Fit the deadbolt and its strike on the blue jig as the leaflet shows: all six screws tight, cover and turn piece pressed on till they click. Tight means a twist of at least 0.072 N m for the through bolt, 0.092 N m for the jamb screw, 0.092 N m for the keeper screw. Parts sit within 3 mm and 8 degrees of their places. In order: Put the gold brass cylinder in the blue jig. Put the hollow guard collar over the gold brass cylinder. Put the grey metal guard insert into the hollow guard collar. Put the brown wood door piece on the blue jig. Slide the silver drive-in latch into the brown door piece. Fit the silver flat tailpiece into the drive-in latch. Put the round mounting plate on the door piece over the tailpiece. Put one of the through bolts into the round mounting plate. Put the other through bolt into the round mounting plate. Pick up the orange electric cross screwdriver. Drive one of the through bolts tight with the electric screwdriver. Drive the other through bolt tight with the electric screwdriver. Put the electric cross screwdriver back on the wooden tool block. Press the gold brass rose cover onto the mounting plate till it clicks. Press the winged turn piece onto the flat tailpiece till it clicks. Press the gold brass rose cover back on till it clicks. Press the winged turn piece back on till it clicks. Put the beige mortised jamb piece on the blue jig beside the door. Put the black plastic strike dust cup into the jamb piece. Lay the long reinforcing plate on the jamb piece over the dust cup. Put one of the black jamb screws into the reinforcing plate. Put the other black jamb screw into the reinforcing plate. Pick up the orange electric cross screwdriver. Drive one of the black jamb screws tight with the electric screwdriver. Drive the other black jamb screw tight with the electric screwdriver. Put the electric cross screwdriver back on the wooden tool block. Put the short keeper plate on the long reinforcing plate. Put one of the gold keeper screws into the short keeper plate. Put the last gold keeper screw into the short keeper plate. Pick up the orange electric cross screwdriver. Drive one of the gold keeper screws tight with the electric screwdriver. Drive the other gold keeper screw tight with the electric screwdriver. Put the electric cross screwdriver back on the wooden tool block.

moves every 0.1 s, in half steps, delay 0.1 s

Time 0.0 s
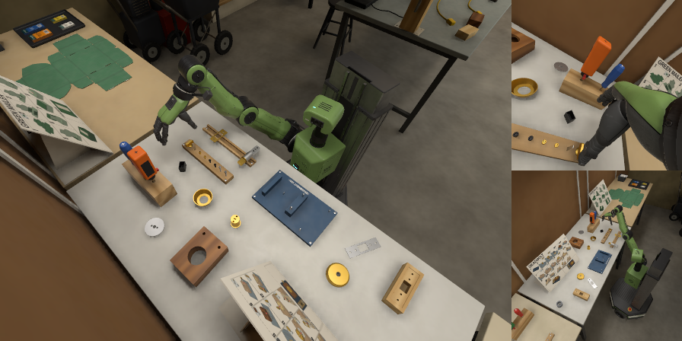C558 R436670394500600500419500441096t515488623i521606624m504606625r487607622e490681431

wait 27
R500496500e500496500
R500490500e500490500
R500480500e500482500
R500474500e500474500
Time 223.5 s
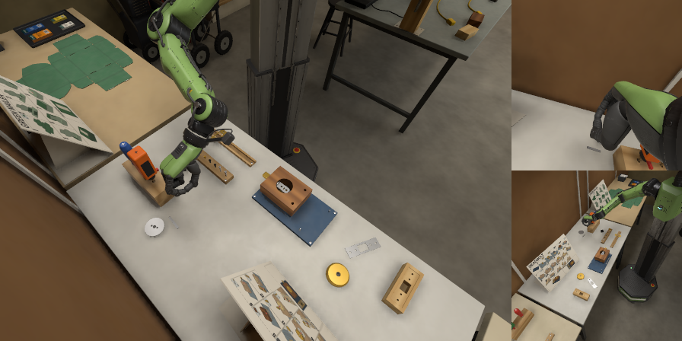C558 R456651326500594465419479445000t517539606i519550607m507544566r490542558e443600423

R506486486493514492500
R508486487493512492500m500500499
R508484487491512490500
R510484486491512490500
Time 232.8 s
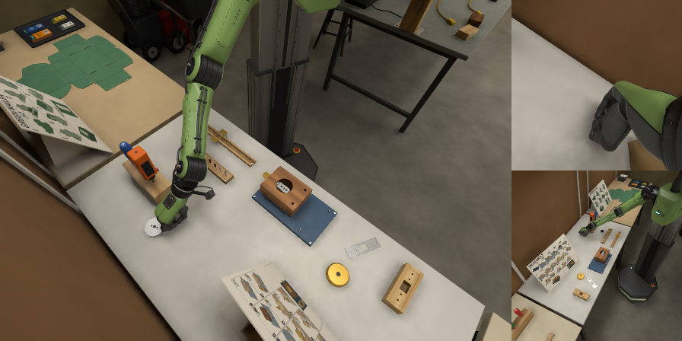C558 R438701325494600495427492432000t517535607i519553608m506544568r490541561e463623411

R533478504506496505500m500500497r500501498
R549472508508494504500
R563468514509494503500
R575464518509494501500
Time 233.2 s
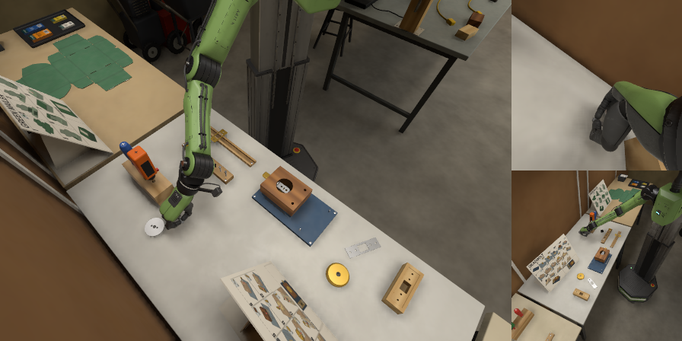C558 R445695326492600499429493430000t517535607i519553608m506544565r490542558e462624415

R583464522509492501500
R586466527508492499500
R591470530509492495500
R595470529508492493500
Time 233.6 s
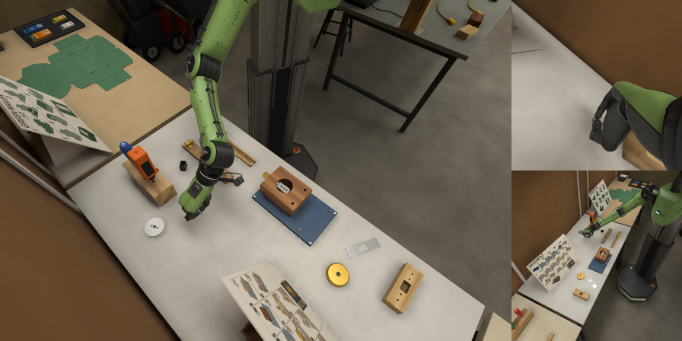C558 R462688332492600504433498426000t517536607i519553608m506544565r490542558e463627420

R595472529508494491500
R594476531507494489500
R592478534507494487500
R592480534506496486500
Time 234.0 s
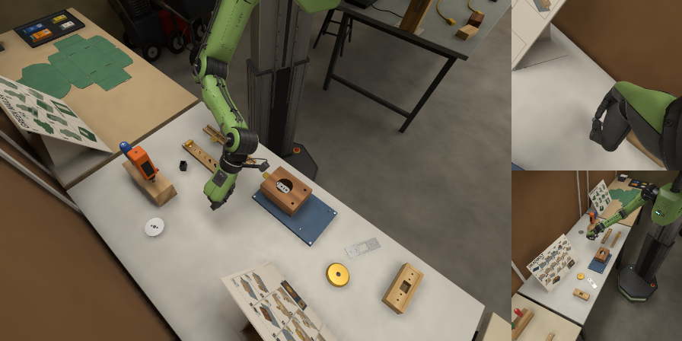C558 R479682338497600508436505423000t517536607i519553608m506544565r490542558e467630422

R592484534506496486500
R590488532505496484500
R583494530505498484500
R571496526506498486500
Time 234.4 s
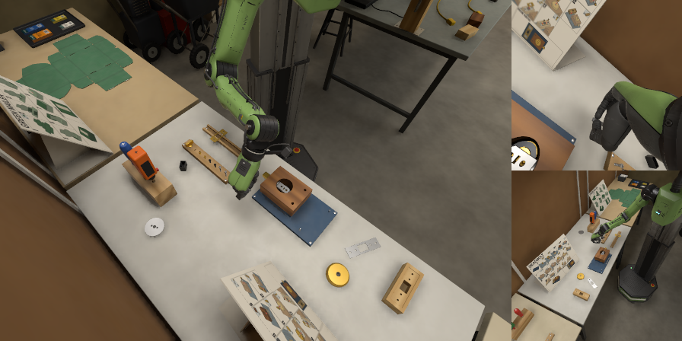C558 R500678346509599513440515421000t517536607i519553608m506544565r490542558e477636426

R557502520507498487500
R540506515
R526514509503500495500
R512520505503500497500
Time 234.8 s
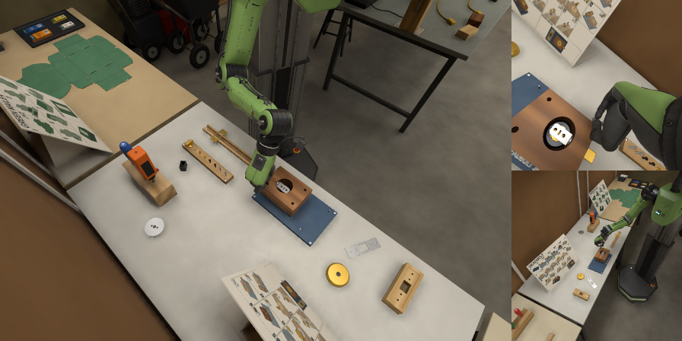C558 R510679350516597516442522421000t517536607i519553608m506544565r490542558e483638427

R505524503
R503522501501500497500
R501518502
hold
